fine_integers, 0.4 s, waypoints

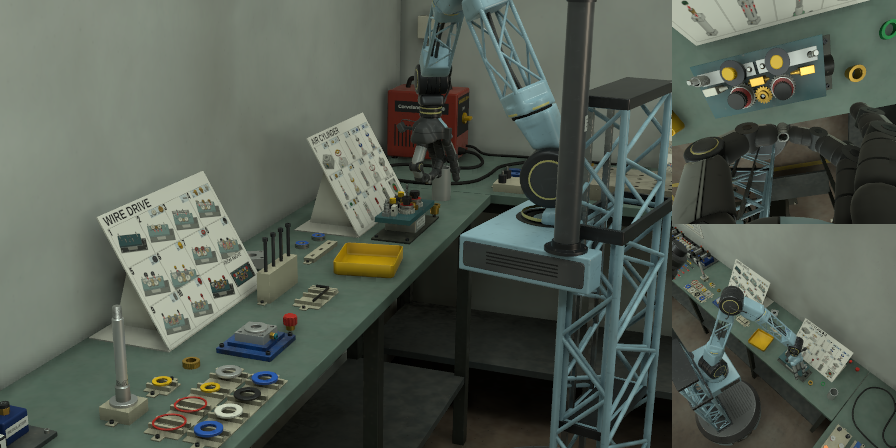R 520 -237 142, 0 0 -100, -4 -100 0, 10, tips 0 -19 157, 30 95 176, 0 14 159, -30 95 177. Base. Camera -812 2098 809, 55 -78 -28, -82 -57 -1
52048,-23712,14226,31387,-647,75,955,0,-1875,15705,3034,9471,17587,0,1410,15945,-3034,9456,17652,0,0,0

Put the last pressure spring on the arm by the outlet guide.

60592,-27597,13747,30901,-5570,-71,0,0,-1167,15414,3034,9449,17574,0,213,15262,-3034,9443,17654,-5,-12,2
